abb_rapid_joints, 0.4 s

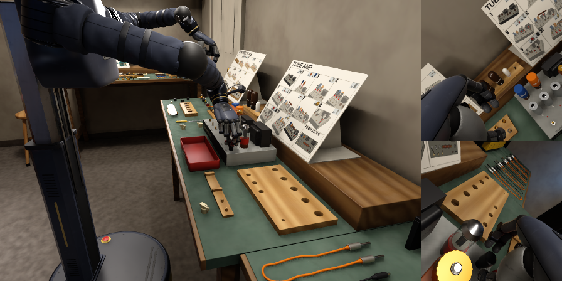R joints 75 2 -106 75 57 -108 150, 526 -52 89, 3 -10 -99, 30 -95 11, 33, tips 15 23 124, 24 70 125, 6 71 125, -10 40 66, -21 39 59. L joints 118 84 -111 129 69 -68 50, 460 331 316, 0 -1 -100, -100 0 0, 31, tips 15 -24 124, 24 -69 125, 6 -70 125, -10 -40 66, -21 -39 59. Torso joints 790. Base. Camera 402 -915 450, 5 92 -38, 100 -6 0
T_ROB_R: MoveAbsJ [74.8,1.9,-105.9,74.5,57.3,-108.2,149.6], vmax, fine, tool0;
T_ROB_R: g_MoveTo 33.0;
T_ROB_R: Set_thumb [14.8,22.6,124.1];
T_ROB_R: Set_index [23.5,70.3,125.1];
T_ROB_R: Set_middle [6.2,70.8,125.4];
T_ROB_R: Set_ring [-9.7,40.1,65.7];
T_ROB_R: Set_little [-21.3,39.0,59.3];
T_ROB_L: MoveAbsJ [118.4,83.6,-111.3,129.1,69.4,-67.8,50.0], vmax, fine, tool0;
T_ROB_L: g_MoveTo 30.7;
T_ROB_L: Set_thumb [14.8,-23.9,124.4];
T_ROB_L: Set_index [23.9,-69.3,125.2];
T_ROB_L: Set_middle [6.3,-69.7,125.2];
T_ROB_L: Set_ring [-9.8,-39.9,65.9];
T_ROB_L: Set_little [-21.3,-39.0,59.3];
Set_torso [790.2];
Set_base [0.0,0.0,0.0];

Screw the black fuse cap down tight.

T_ROB_R: MoveAbsJ [81.2,11.2,-115.9,96.3,42.7,-91.7,132.2], vmax, fine, tool0;
T_ROB_R: g_MoveTo 33.5;
T_ROB_R: Set_thumb [14.5,22.3,124.0];
T_ROB_R: Set_index [23.8,70.7,124.9];
T_ROB_R: Set_middle [6.2,70.3,125.3];
T_ROB_R: Set_little [-21.0,39.0,59.4];
T_ROB_L: MoveAbsJ [118.5,83.6,-111.2,129.0,69.5,-67.9,49.9], vmax, fine, tool0;
T_ROB_L: g_MoveTo 30.9;
T_ROB_L: Set_thumb [14.7,-24.1,124.3];
T_ROB_L: Set_middle [6.0,-70.3,125.0];
T_ROB_L: Set_ring [-9.8,-39.8,65.8];
T_ROB_L: Set_little [-21.1,-39.0,59.4];
Set_torso [789.2];
